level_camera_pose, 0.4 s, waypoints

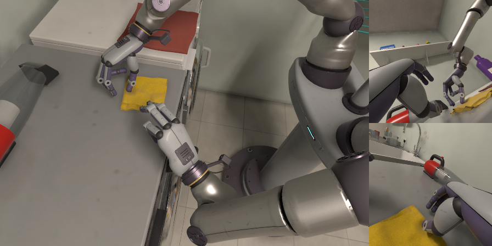R -156 548 483, -5 94 -34, -87 -21 -44, 30, tips 17 29 137, 25 75 138, 6 75 137, -11 30 88. L -50 497 343, -64 31 70, 24 95 -19, 60, tips 16 -13 137, 26 -90 138, 5 -90 138, -11 -31 88. Camera 574, 4 83 56, 100 -5 0
R461637371495594466413479456030t500500500i500500500m500500500r500500500 L487624336436531570524595481060t500500500i500500500m500500500r500500500

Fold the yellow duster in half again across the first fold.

L487624336436531570524595481059t500499500m500500501
